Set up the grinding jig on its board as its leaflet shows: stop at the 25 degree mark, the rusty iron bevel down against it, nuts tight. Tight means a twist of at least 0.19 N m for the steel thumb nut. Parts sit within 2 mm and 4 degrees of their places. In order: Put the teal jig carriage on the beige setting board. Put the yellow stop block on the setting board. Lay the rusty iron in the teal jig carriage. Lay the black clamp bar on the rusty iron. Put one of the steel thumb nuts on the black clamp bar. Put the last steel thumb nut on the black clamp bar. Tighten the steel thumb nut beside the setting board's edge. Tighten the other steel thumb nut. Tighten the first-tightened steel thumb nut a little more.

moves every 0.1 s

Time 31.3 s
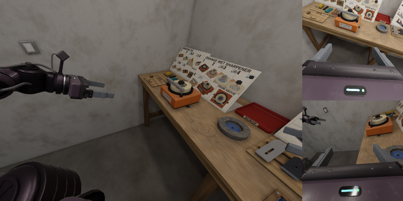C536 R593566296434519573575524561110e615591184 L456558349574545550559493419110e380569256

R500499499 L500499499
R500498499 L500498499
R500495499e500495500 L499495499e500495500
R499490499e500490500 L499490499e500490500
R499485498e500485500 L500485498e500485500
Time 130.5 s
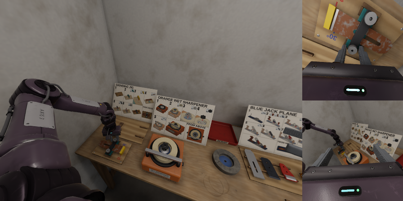C536 R593566296434519573575524561110e614591183 L436673367500600500400500494033e410549322

L500499500500500500467
hold
hold
L500499499500504500500
L500499499500523500500
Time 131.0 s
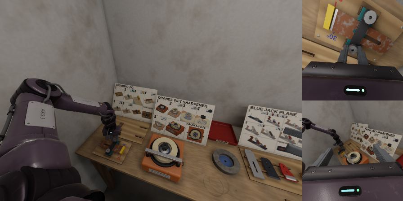C536 R593566296434519573575524561110e615591183 L436673368500600500400500502023e411548322

L500499499500543500500
L500499499500552500500e516487508
L500499499500554500500
L500499499500555500500
L499499499500554500500
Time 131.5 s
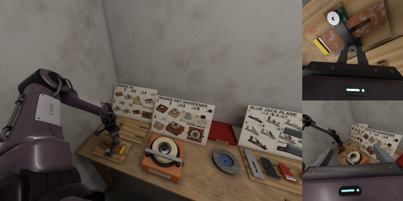C536 R593566296434519573575524561110e614591183 L437673368500600500448500585023e418543326

L499499499500554500500e522489508
L499499499500554500500
L499499499500554500500
L499499499500554500500
L499499500500554500500e511498504
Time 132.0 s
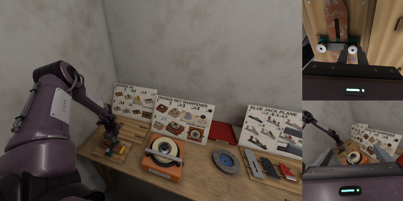C536 R593566296434519573575524561110e614591183 L436673368500600500547500588023e429537329

L499499500500554500500e501501501
L500499500501554500500e498502500
L500499500501554500500e503500501
L500499500500554500500e504500501
L500499500500554500500e501502501
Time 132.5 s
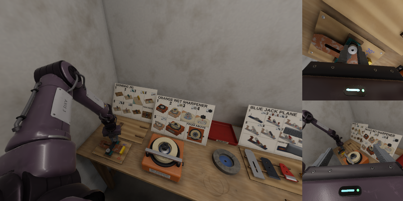C536 R593566296434519573575524561110e615591184 L436673368500600500600500504023e429537329

L500499500500554500500e498502500
L500499500501555499500e501501501
L500499500501555499500e503500501
L501499500500554500500e502501501
L501499500500554500500e501502501
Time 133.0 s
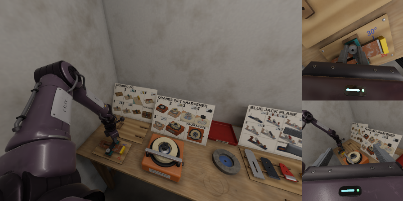C536 R593566296434519573575524561110e615591184 L436673368500600500554500416023e429537329

L501499500500554499500e501502501
L501499500500554499500e501502501
L501499500500554500500e501502501
L501499499500554500500e503500501
L501499499500555499500e506500502
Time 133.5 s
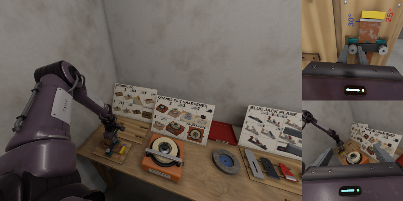C536 R593566296434519573575524561110e615591183 L436673368500600500454500411023e430537329

L501499499500555500500
L501499499500550500500
L501499499500531500500
hold
hold
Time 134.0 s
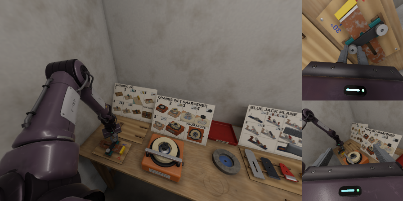C536 R593566296434519573575524561110e614591183 L436673368500600500412500452023e436535331

L500499499
L500499499500500500515
L500499499500500500508
hold
hold
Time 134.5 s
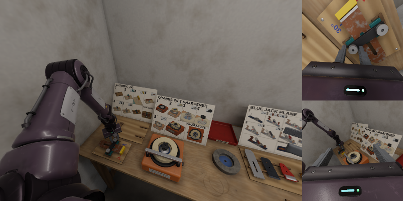C536 R593566296434519573575524561110e614591183 L436673368500600500412500452031e436535331

L500499499500496500500
L499499499500477500500
L499499498500456500500
L499499498500447500500
L499499499500446500500
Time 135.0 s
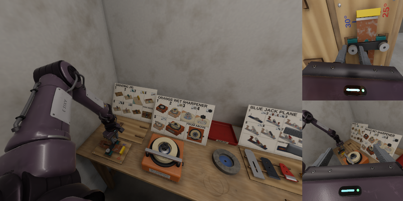C536 R593566296434519573575524561110e614591183 L437673368500600500460500408031e429537329

L499500500500446500500
L500500499501446500500
L500499498500446500500
L500499499500446500500e482514494
L500499499500446500500
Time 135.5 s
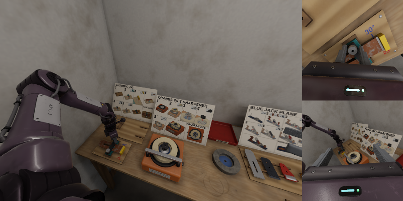C536 R593566296434519573575524561110e614591183 L437673368500600500559500420031e417543325

L499499499500446500500
L499499499500446500500
L500499499500446501500e497505499
L500499499500446500500e503500502
L501499499500446500500e503500502
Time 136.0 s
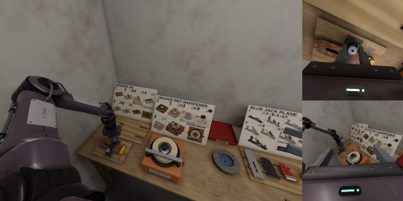C536 R593566296434519573575524561110e615591183 L436673368500600500599500511031e412547323

L500499498500446500500e503500502
L500499499500446500500e503500502
L500499499500446500500e503500502
L499499498500445500500e503500502
L500499499500445500500e503500502
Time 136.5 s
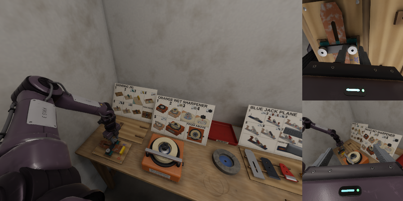C536 R593566296434519573575524561110e615591183 L437673368500600500541500591031e412547323

L500499499500446500500e503500502
L500499499500446500500e503500502
L500499499500446500500e501502501
L499499499500446500500e501502501
L499499499500446500500e503500502
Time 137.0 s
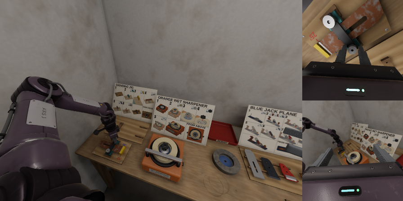C536 R593566296434519573575524561110e614591183 L436673368500600500442500581031e412547323

L500499499500446500500e503500502
L501499499500446500500e503500502
L500499498500446500500e503500502
L500499498500449500500
L500499499500468500500
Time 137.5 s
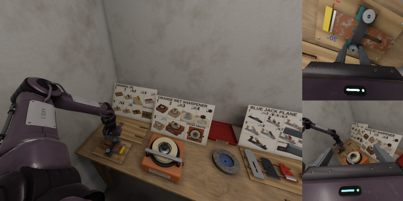C536 R593566296434519573575524561110e614591183 L437673368500600500400500498031e411548323

hold
L499499499
hold
L500498499500500500469
hold
hold
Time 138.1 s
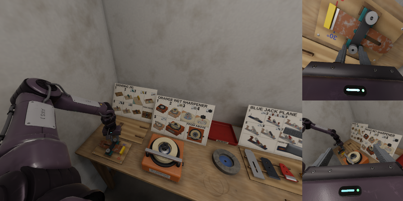C536 R593566296434519573575524561110e614591183 L436673368500600500400500494031e411548322

hold
hold
hold
L500500499500504500500
L500500499500523500500
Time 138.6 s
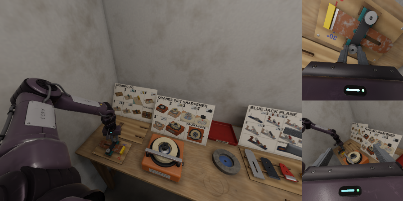C536 R593566296434519573575524561110e615591183 L437673368500600500400500496023e411548323

L500500499500544500500
L500500499500553500500
L500500499500554500500
L499500499500554500500e519487508
L499500498500554500500
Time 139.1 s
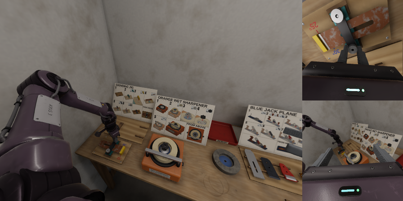C536 R593566296434519573575524561110e614591184 L437673368500600500439500579023e418542326

L499500499501554500500
L499500499500554500500e523490508
L499500499500554500500
L499499500500554500500e518495506
L499499500500554500500e509498503
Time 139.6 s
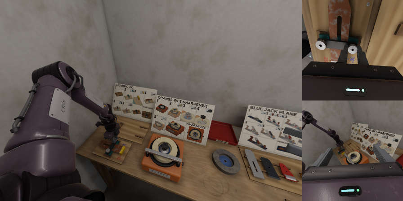C536 R593566296434519573575524561110e614591184 L436673368500600500538500593023e428537329

L499499500501554500500e503502502
L499499500501554500500e500503501
L499499500501554500500e503500501
L499499501501554500500e504501502
L500499501500554500500e501502501
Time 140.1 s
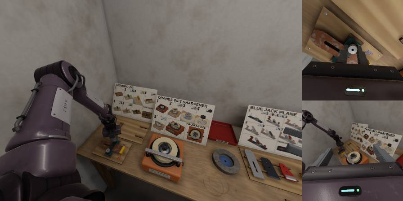C536 R593566296434519573575524561110e614591184 L436673367500600500599500514023e430537329

L500499501500554500500e499502500
L500499501501555499500e502501501
L501499501501555499500e503502502
L501500501501554500500e501502501
L501499501500554500500e499502500
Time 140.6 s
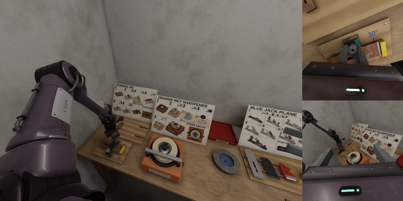C536 R593566296434519573575524561110e615591184 L436673368500600500562500422023e430537330

L501499500500554499500e498502500
L501499500500554499500e501501501
L502499500500554499500e502501501
L502499500500555499500e505501502
L502499499500555500500e506500502
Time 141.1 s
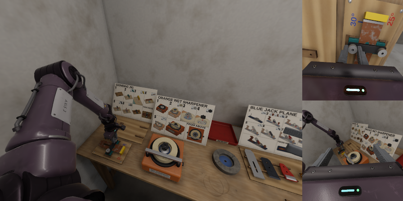C536 R593566296434519573575524561110e615591184 L436673368500600500463500407023e430537329

L501500499500554500500
L501500499500550499500
L501499499500531500500
L501499499500511500500
hold
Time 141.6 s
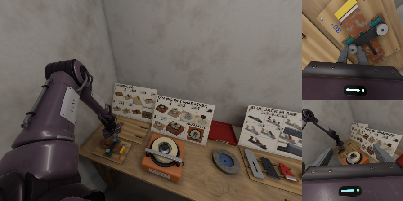C536 R593566296434519573575524561110e614591183 L436673368500600500412500452023e436535331

hold
L500499498500499500514
L500499498500499500508
hold
hold
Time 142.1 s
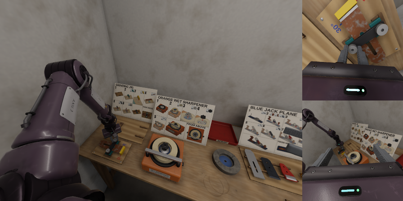C536 R593566296434519573575524561110e614591183 L436673368500600500412500452030e436535331

L500499499
hold
L500500499500496500500
L500500499500477500500
L499499499500457500500
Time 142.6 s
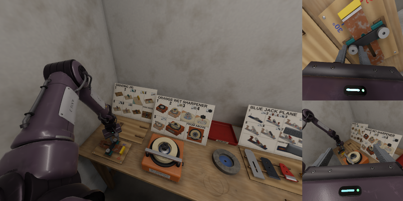C536 R593566296434519573575524561110e614591183 L437673368500600500421500439031e434536330

L499499499500448500500
L499499499500446500500
L499499499500446500500
L500499499500446500500
L500499499500446500500
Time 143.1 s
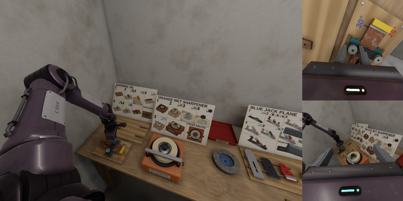C536 R593566296434519573575524561110e615591183 L437673368500600500511500401031e422540327

L500499499500446500500
L499500499500446501500
L499500499500446501500
L500499499500446500500
L500499499500446500500e493508497
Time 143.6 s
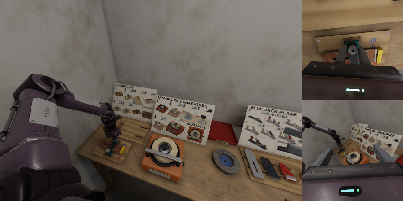C536 R593566296434519573575524561110e614591183 L436673368500600500592500460031e413547323

L500499499501446500500e501501501
L500499499501446500500e505498503
L501498499500446500500e503500502
L500499498500446500500e501502501
L499499498500446500500e503500502
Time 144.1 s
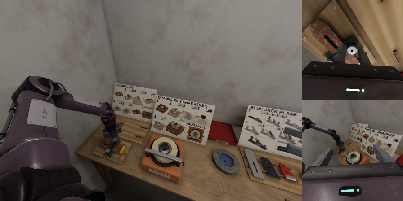C536 R593566296434519573575524561110e614591183 L436673368500600500581500559031e412547323

L500499499500446500500e503500502
L500499500500446500500e503500502
L499499499500446500500e503500502
L500499499500446500500e503499502
L500499498500445500500e503499502
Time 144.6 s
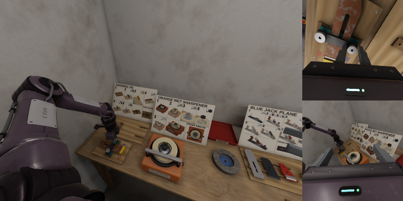C536 R593566296434519573575524561110e614591183 L436674368500600500490500600031e413547323

L500499498500445500500e503500502
L500499499500446500500e503501502
L500499499500446500500e501502501
L500499499500446500500e501502501
L499499499500446500500e501502501
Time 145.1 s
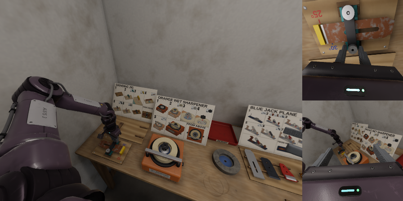C536 R593566296434519573575524561110e614591183 L437674368500600500409500541031e412547323

L499499499500450500500
L500499498500469500500
L500499498500489500500
L500499499
hold
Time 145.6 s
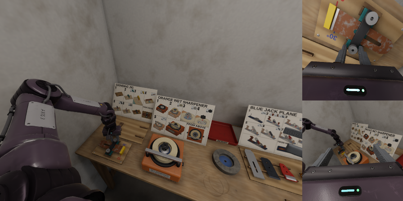C536 R593566296434519573575524561110e615591183 L437674368500600500400500494031e411549322

L500499499501501500469
hold
L499499498500500500500
hold
L500499499500504500500
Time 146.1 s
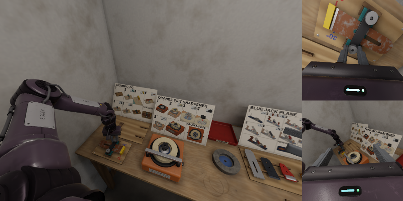C536 R593566296434519573575524561110e615591183 L436674368500600500400500494024e411549322

L500499499500523500500
L500499499500544500500e515488508
L500499499500553500500
L500499499500554500500
L500499499500554500500
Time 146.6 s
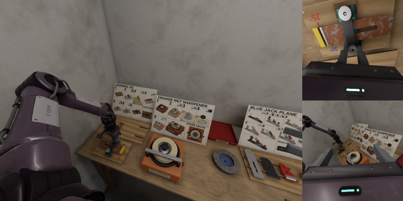C536 R593566296434519573575524561110e614591183 L436674368500600500424500565024e416544325

L499499499500554500500
L499499499500554500500
L500499499500554500500e524491509
L500499499500554500500
L500499499500554500500
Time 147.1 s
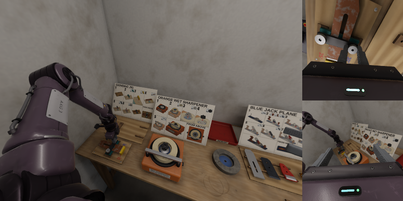C536 R593566296434519573575524561110e614591184 L437674368500600500518500598024e427538329

L499499500500554500500e510498503
L499499500501554500500e500500500
L500499500501554500500e499501500
L500499500501554500500e503502502
L500499500501554500500e503500501
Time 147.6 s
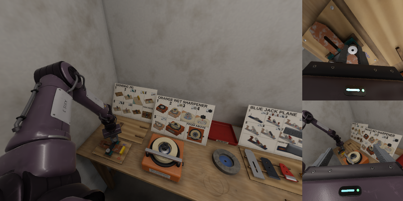C536 R593566296434519573575524561110e615591183 L437674368500600500594500534024e430537329

L500499500501554500500e500500500
L500499500500554500500e499502500
L500499500500555500500e502501501
L501499500500555500500e502501501
L501499500500554499500e501501501
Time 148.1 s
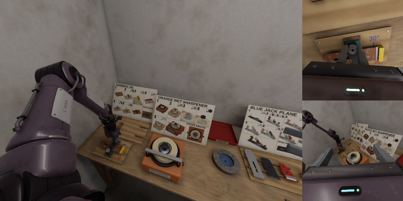C536 R593566296434519573575524561110e615591184 L436674368499600500577500436024e430537329

L501499500500554499500e500501500
L501499500501554499500e499501500
L501499500500554499500e502501501
L501499500500555500500e502501501
L501499499500555500500e503500501
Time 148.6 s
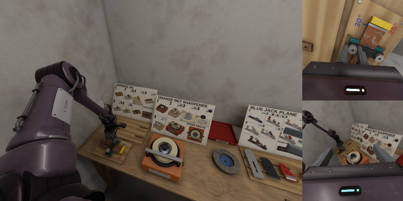C536 R593566296434519573575524561110e615591184 L436674368500600500484500401024e430537330

L501499499500554500500e506499502
L501499499500554499500
L501499499500551499500
L501499499500531500500
L501499499500510500500
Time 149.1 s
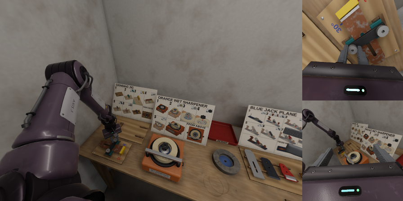C536 R593566296434519573575524561110e614591183 L436674368500600500413500451024e436536331

hold
hold
L500499499500500500515
L500499499500500500507
hold
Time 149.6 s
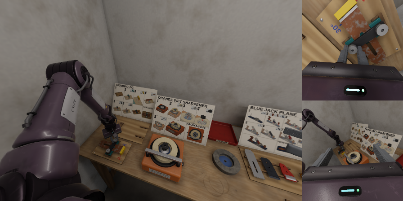C536 R593566296434519573575524561110e615591183 L436674368500600500412500452024e436536331

hold
L499499499500496500500
L499499499500476500500
L499499498500456500500
L499499498500447500500
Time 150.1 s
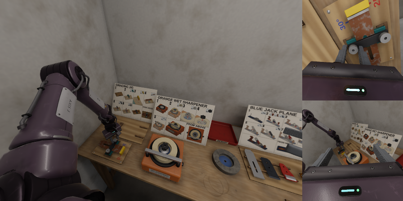C536 R593566296434519573575524561110e614591183 L436674368500600500434500425031e431537330

L499499499500446500500
L500499500500446501500
L500500499500446501500
L500500498500446500500
L500499499501446500500
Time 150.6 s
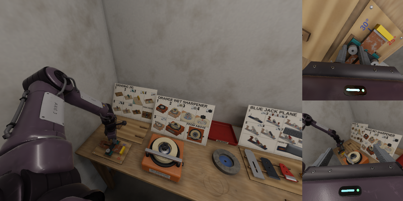C536 R593566296434519573575524561110e614591183 L437674368500600500532500405031e420542326

L499499499500446500500
L499499499500446500500
L499499499500446500500
L500499499500446500500e497506499
L500499499500446500500e503501502
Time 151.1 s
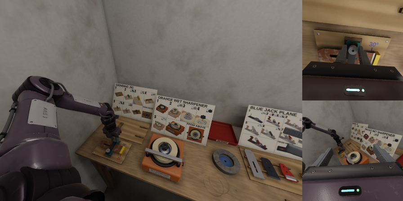C536 R593566296434519573575524561110e615591183 L436674368500600500598500480031e413547323

L501499498500446500500e503500502
L501499498500446500500e503500502
L500499499500446500500e503500502
L499499499500446500500e503500502
L499499499500446501500e503500502
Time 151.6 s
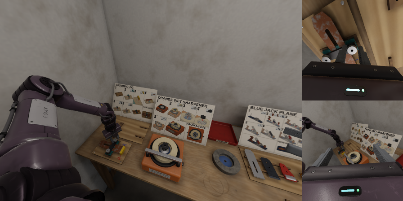C536 R593566296434519573575524561110e614591183 L436674368500600500567500574031e413547323

L500499499500446500500e501502501
L500499499500446500500e501502501
L500499498500446500500e503500502
L500499498500445500500e503500502
L500499499500445500500e501502501
